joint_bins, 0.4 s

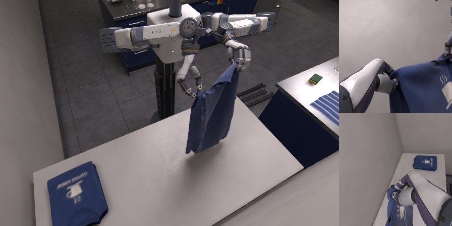R joints -49 142 78 91 77 -93 154, 644 -223 684, 71 29 -64, 11 -95 -30, 0, tips 16 48 121, 17 62 126, 4 56 125, -12 51 122, -28 53 109. L joints 107 33 -84 119 26 -74 102, 587 2 664, 69 -39 -61, -69 -10 -72, 0, tips 14 -49 120, 19 -58 125, 4 -59 125, -12 -52 122, -28 -55 109. Torso joints 870. Base. Camera 997 -526 1183, -52 27 -81, 46 89 0

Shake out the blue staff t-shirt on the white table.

128 123 127 138 123 131 129 0 128 128 128 128 128 128 128 128 128 128 128 128 128 128 128 153 135 132 107 165 157 77 0 128 128 128 128 128 128 128 128 128 128 128 128 128 128 128 127 128 128 128
